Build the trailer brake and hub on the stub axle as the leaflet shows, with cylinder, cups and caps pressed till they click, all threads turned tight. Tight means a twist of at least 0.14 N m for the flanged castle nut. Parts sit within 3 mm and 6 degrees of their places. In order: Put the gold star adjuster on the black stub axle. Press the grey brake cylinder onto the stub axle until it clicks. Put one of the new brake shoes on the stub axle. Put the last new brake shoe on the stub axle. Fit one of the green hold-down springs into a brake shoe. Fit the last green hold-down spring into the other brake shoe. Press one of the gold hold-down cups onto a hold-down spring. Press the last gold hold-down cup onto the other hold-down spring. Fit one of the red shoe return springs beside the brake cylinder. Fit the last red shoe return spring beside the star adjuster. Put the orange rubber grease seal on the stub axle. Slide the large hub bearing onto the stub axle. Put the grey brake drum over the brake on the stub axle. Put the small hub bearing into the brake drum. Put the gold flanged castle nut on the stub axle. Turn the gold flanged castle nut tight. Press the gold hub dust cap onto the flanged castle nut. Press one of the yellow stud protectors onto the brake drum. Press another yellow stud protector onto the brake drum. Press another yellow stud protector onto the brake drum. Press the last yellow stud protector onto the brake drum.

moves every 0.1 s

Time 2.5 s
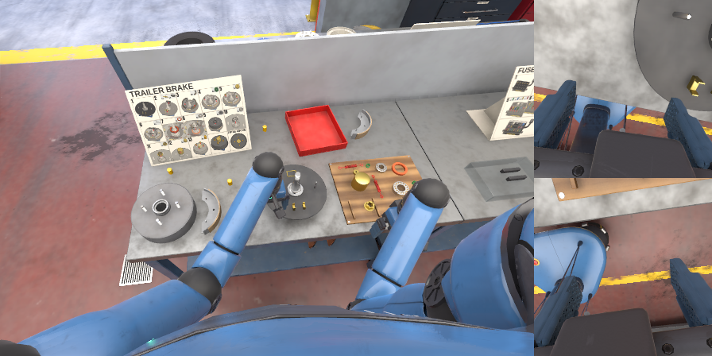C557 R592689318500600500599500517094e551656254 L499690337500600500599500517094e462646268

R500500500500500500491
R503500504501500500500 L497499499
R508500509502500499481 L491497496
R517503521502501498500 L480494492502499500500
R528506535501502499500 L467491487504497500500
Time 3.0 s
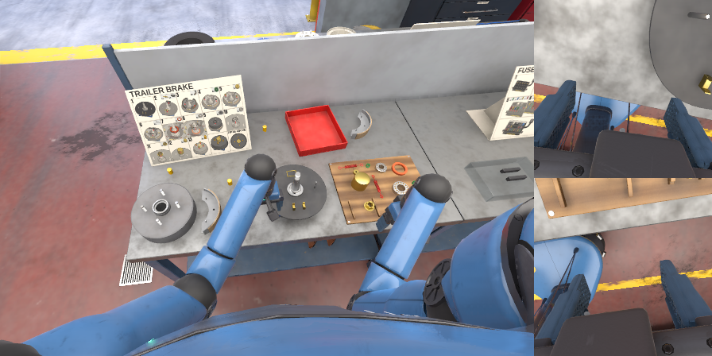C557 R598691325502600502599498516075e554655258 L493687335500600502598499518094e460648265

R534510542499502500500 L456489483506496499500
R536514544498502501500 L449487481508496499500
R533517541499502501500 L445487480509495500500
R528518534500502500500 L444487479508494501500
R520515524 L444488478507494502500
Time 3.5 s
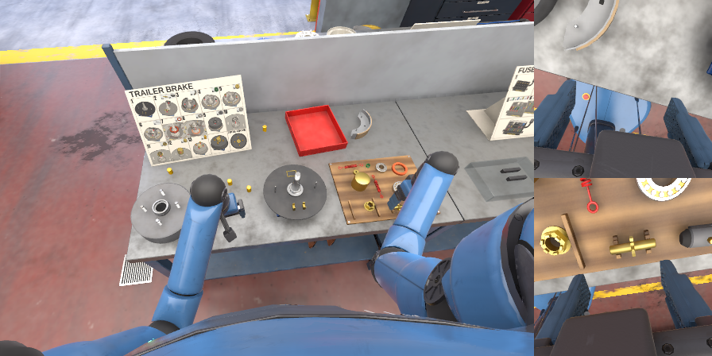C557 R616699346500600499599500512075e569649279 L464680324500599517596495527094e446655245

R512509514 L443489478506495502500
R505504507 L442490478504495503500
L442492477502494504500
L443494477501494504500
R500500500 L443495477500494503500
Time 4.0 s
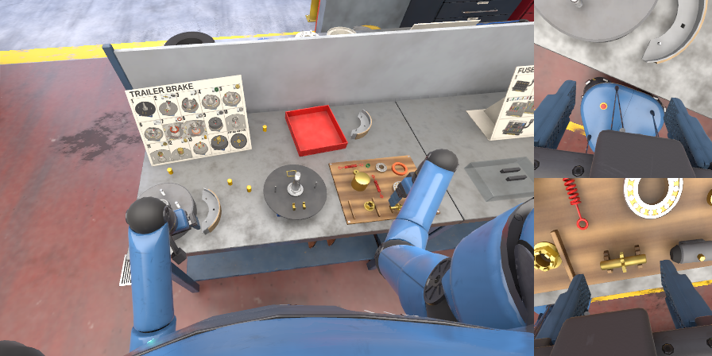C557 R618701349500600500599500512075e572647283 L433676312494597523593497536094e443656229

L442496477500494503500
L442497477500495503500
L442498477500495502500
L442500477500494502500
L444501477500494502500
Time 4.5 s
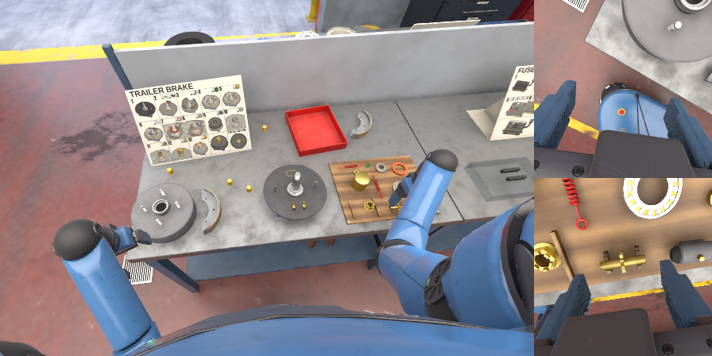C557 R618701349500600500599500512075e572647283 L401675299489597523589499545094e447655226

L445502478501495502500
L451502481501497502500
L459501484501498502500
L470501488
L481501493500499501500
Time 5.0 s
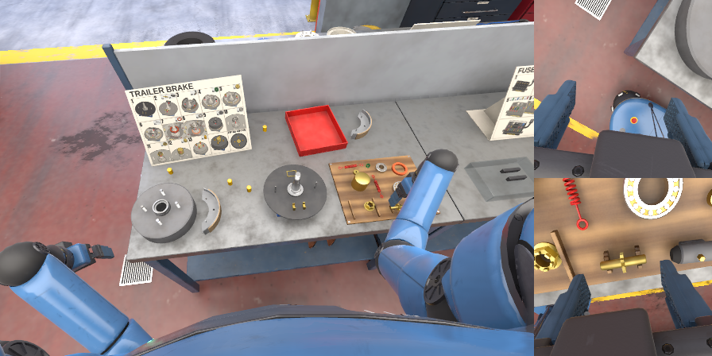C557 R618701349500600500599500512075e572647283 L380676290487596524587500549094e444656232

L491501497
L497500499
hold
hold
R500507500
R500515500500501501500
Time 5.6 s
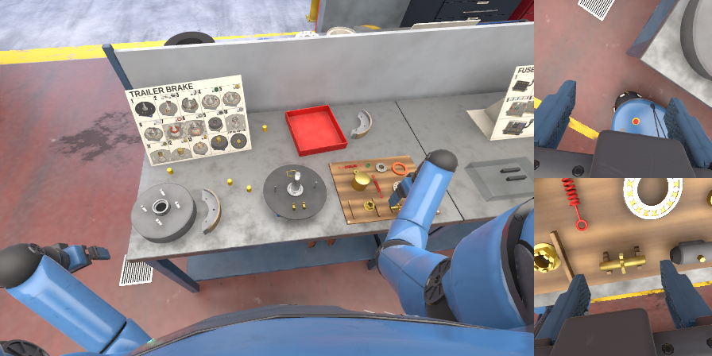C557 R618703349500600500599500512075e572647283 L378676290486596524587500549094e443656232

R500521499
R501523500
R500518500
R500510500
R500504500
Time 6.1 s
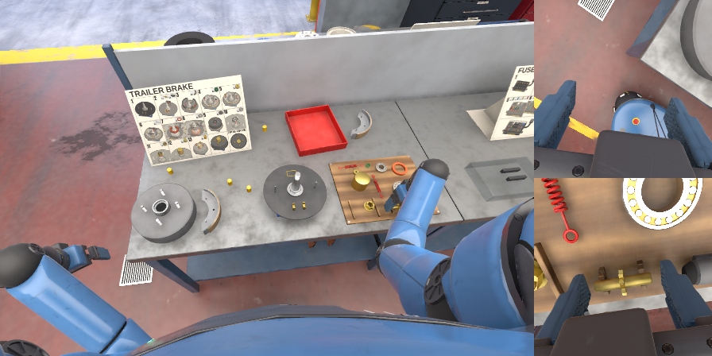C557 R618713349499600500599501511075e572646283 L378676290486596524587500549094e443656232

hold
hold
R500499500500500500466
hold
R500500500
hold
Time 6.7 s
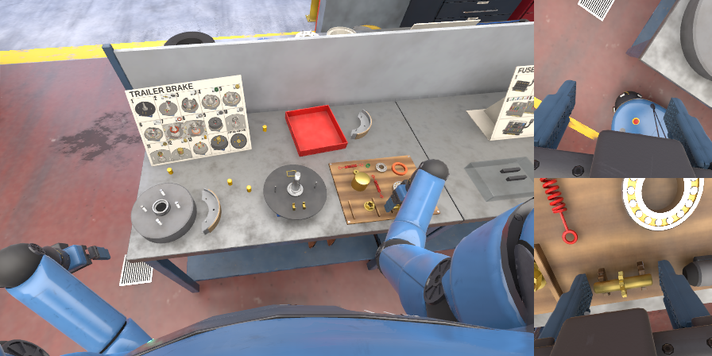C557 R618713349499600500599500511064e572646284 L378676290486596524587500549094e443656232

hold
hold
hold
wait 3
R499495500
R497489499
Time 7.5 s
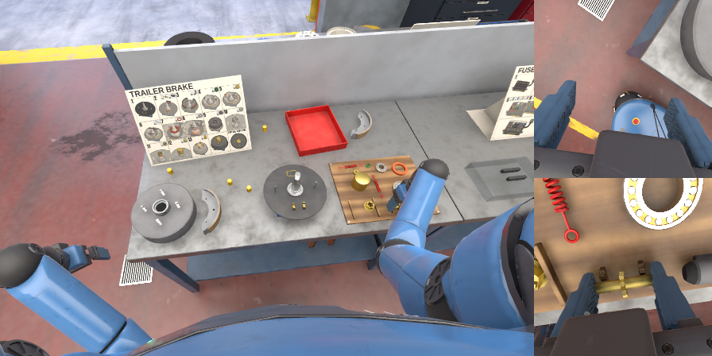C557 R618711349500600500599500511056e572646283 L378676290486596524587500549094e443656232

R488484499
R477480499
R463479498
R452481497
R445483497
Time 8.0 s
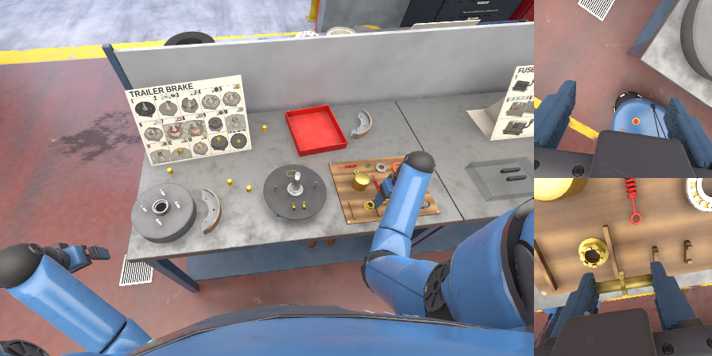C557 R599701348500600500599500511056e564650278 L378676290486596524587500549094e443656232

R443484497
R442486497
R441488497
R441491497
R441493497
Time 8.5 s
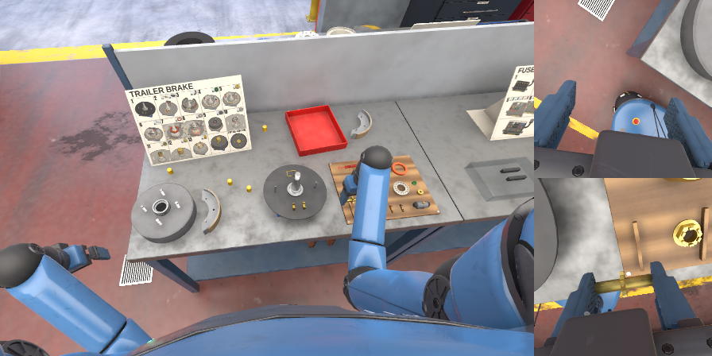C557 R567694346500600500599500511056e553653270 L378676290486596524587500549094e443656232

R440496497
R440498498
R442500498
R446502497
R454503497
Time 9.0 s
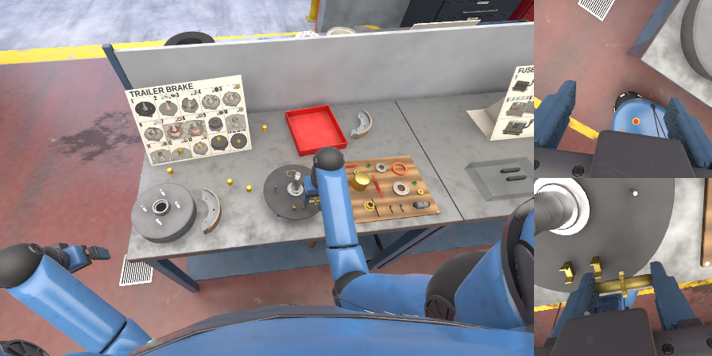C557 R536694345500600500599500511056e547654268 L378676290486596524587500549094e443656232

R462502498
R475501499
R486501500
hold
R499500500
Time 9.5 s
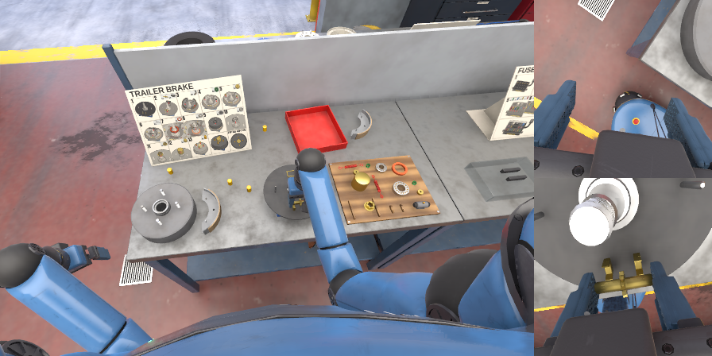C557 R526694344499600500599501511056e545654269 L378676290486596524587500549094e443656232

hold
hold
R500503500
R499507501500500499500
R499512501
R500513500
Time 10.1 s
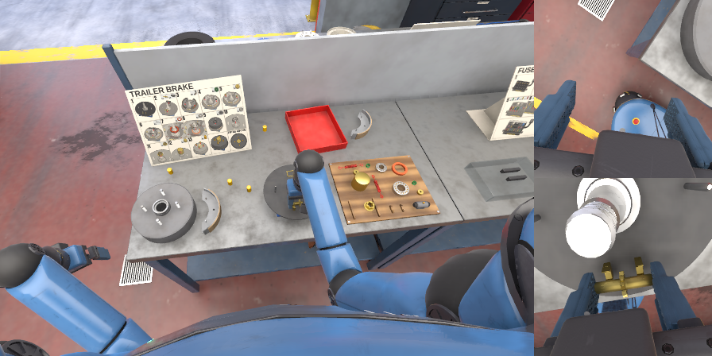C557 R526698345500600500599500511056e545654269 L378676290486596524587500549094e443656232

R501511499
R500507500
hold
hold
R500500500
hold
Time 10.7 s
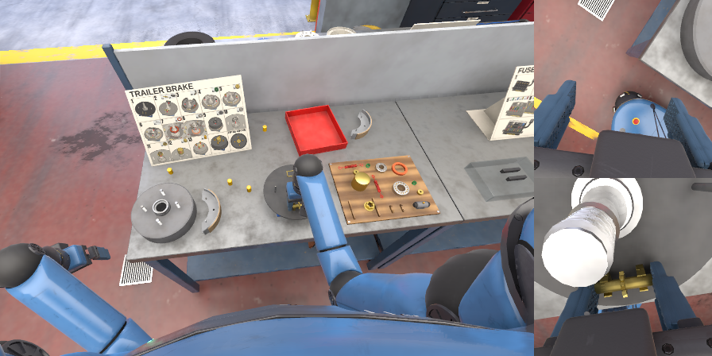C557 R526701345500600500599500511056e545654268 L378676290486596524587500549094e443656232

R500500500500500500514
R500500500500500500510
hold
hold
hold
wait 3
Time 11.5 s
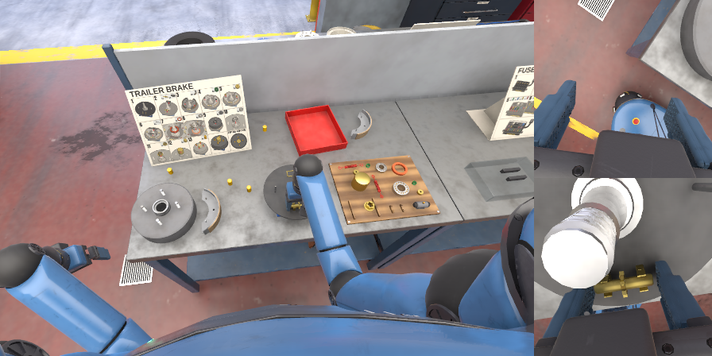C557 R526701345500600500599500511066e545654268 L378676290486596524587500549094e443656232

R501492500
R501485500500500500497
R505478500501499500507
R512474501502497500490
R527478502503492500500
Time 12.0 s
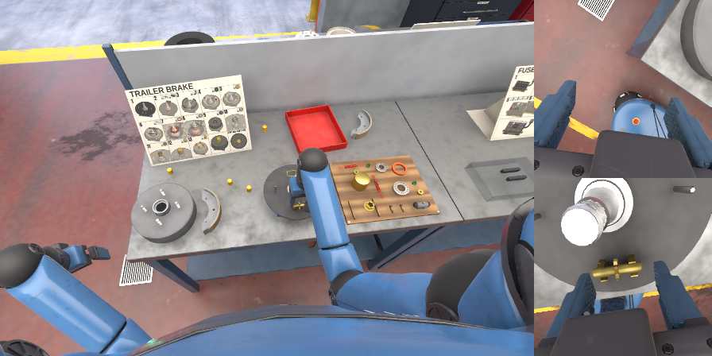C557 R529692345500600502599500513063e546654268 L378676290486596524587500549094e443656232

R541486503504486500491
R552493503503480499500
R558496504502476497496
R560498504501475497500
R560499504499475497496
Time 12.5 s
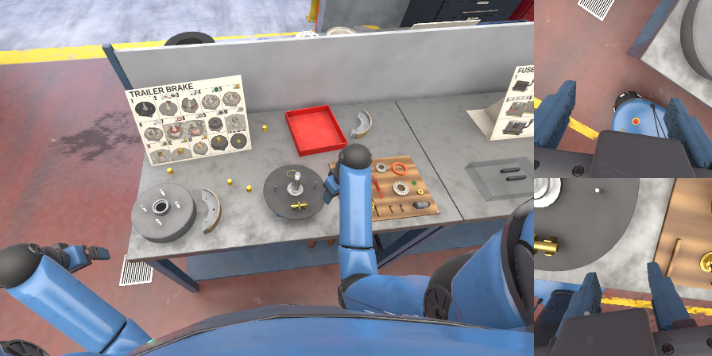C557 R557688347500600507587497549050e551654267 L378676290486596524587500549094e443656233

R560501504498475497500
R560503503497475498500
R560504503496475499500
R560506502497474499500
R560508503498474499500
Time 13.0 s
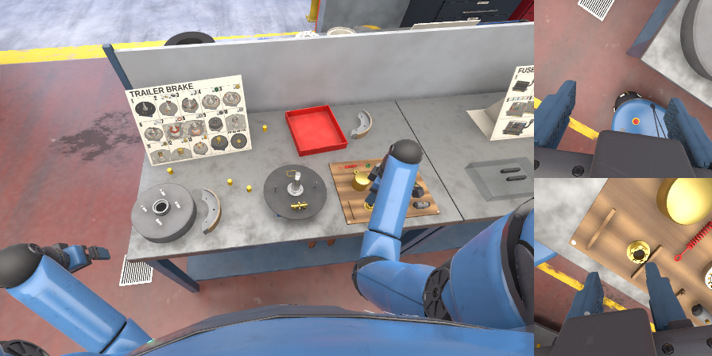C557 R587689348500600502558499581046e560651276 L378676290486596524587500549094e443656232

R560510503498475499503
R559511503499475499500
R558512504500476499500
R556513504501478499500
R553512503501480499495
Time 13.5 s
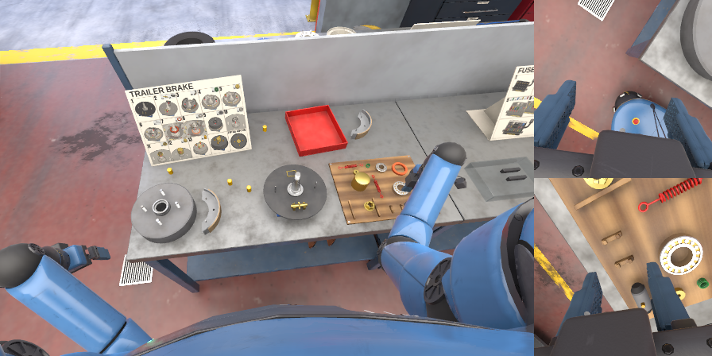C557 R622696350499600500511500599049e575645286 L378676290486596524587500549094e443656232

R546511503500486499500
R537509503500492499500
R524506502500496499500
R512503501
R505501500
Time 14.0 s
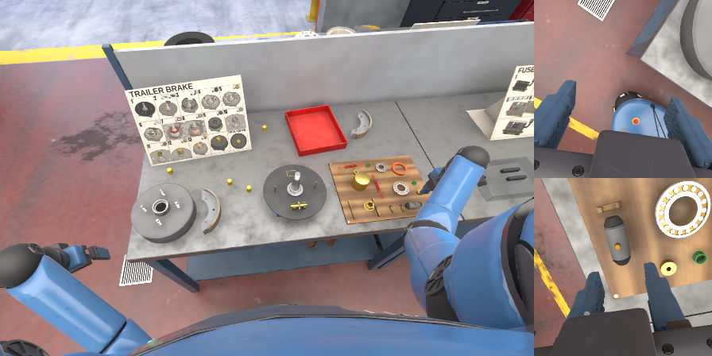C557 R639701351500600500495500600044e586637291 L378676290486596524587500549094e443656232

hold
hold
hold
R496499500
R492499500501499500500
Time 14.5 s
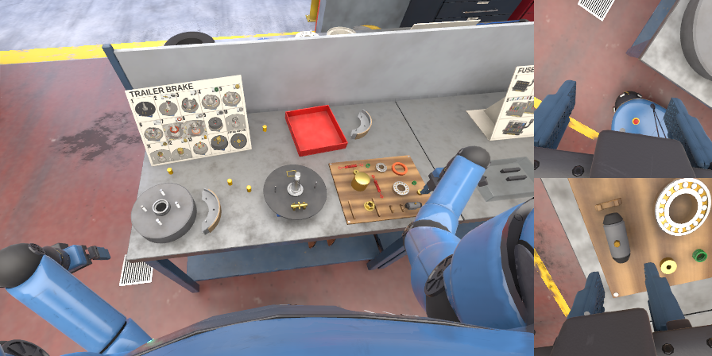C557 R639700351500600500496500600044e586638291 L378676290486596524587500549094e443656232

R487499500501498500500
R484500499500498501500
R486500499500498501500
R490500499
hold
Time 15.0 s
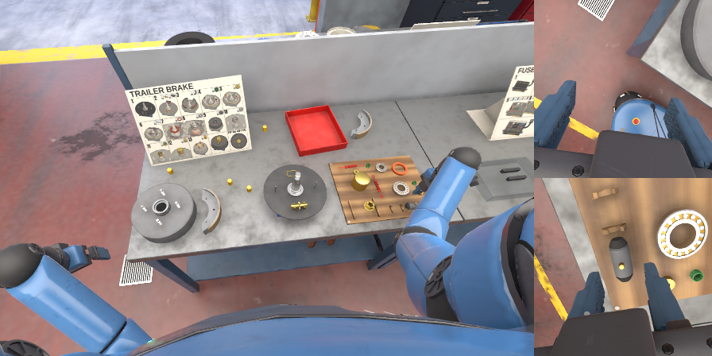C557 R632700350500600501492499600044e581641289 L378676290486596524587500549094e443656232

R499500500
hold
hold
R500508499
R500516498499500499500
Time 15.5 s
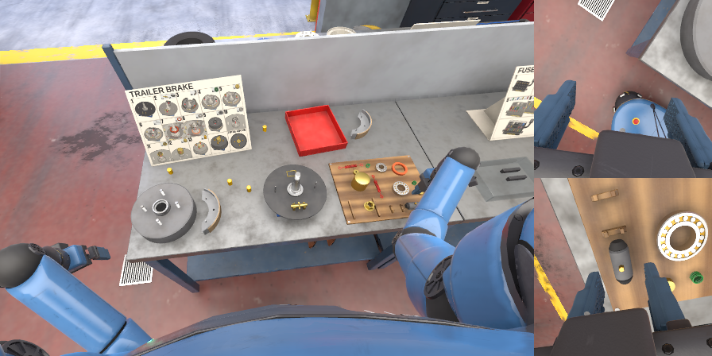C557 R632702350499600501492499600044e581641289 L378676290486596524587500549094e443656232

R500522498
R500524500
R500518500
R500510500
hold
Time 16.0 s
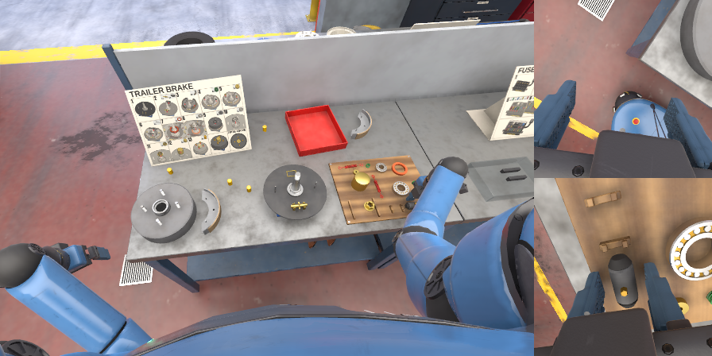C557 R632712350500600500492500600044e581640289 L378676290486596524587500549094e443656232

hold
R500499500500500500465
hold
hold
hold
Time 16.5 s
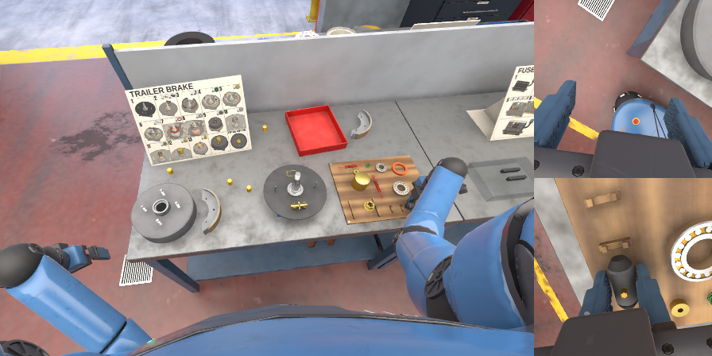C557 R632712350500600500492500600024e581640289 L378676290486596524587500549094e443656232

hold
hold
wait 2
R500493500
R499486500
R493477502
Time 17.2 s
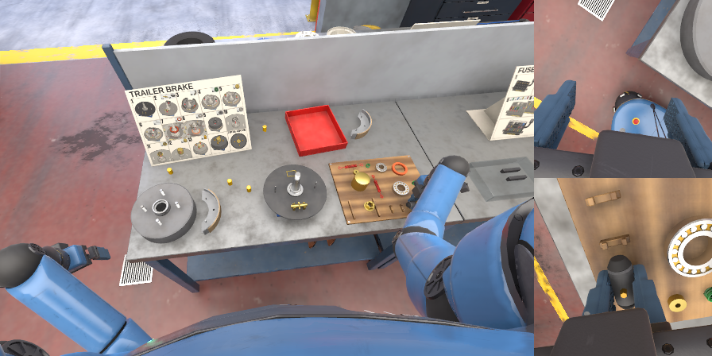C557 R632709350500600500492500600023e581641289 L378676290486596524587500549094e443656232

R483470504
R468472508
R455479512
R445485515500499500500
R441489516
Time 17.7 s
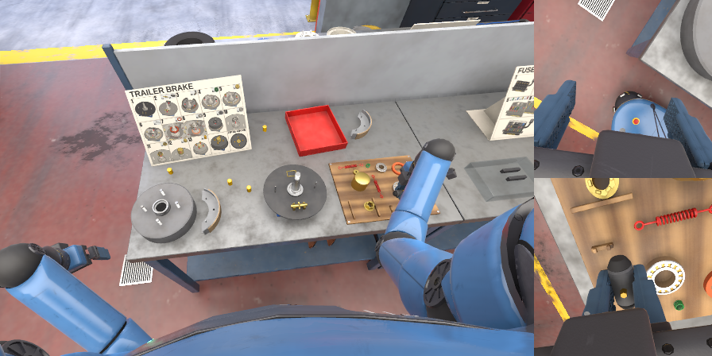C557 R612697355501600500492500600023e571645287 L378676290486596524587500549094e443656233

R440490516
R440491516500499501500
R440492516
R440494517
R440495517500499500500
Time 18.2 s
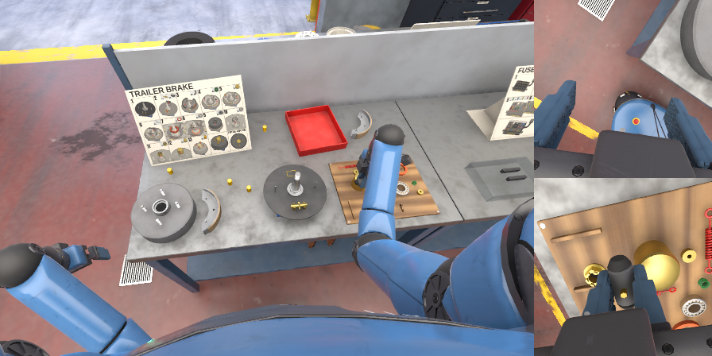C557 R579692364501600500491500600023e559647288 L378676290486596524587500549094e443656232

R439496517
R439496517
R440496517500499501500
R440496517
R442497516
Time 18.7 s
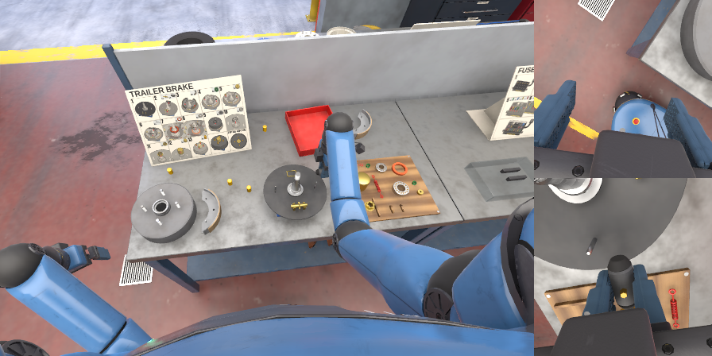C557 R546690374501600500489501599023e548644295 L378676290486596524587500549094e443656232

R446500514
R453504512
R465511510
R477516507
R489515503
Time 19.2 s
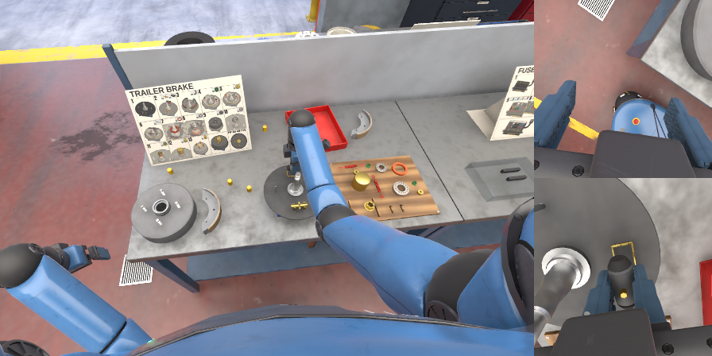C557 R523695380501600499489501599023e539639302 L379676290486596524587500549094e443656232

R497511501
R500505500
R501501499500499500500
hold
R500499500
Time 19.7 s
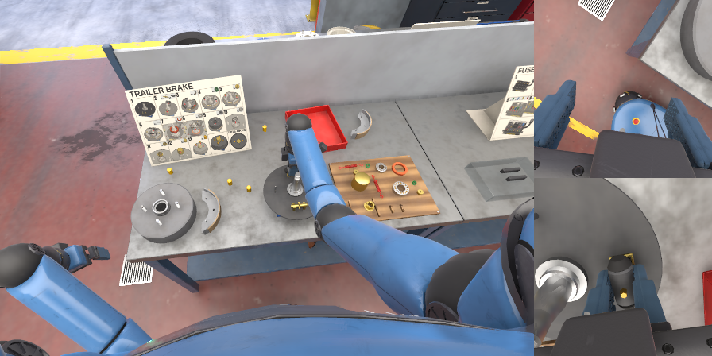C557 R522698380500600500488500599023e538639302 L378676290486596524587500549094e443656232

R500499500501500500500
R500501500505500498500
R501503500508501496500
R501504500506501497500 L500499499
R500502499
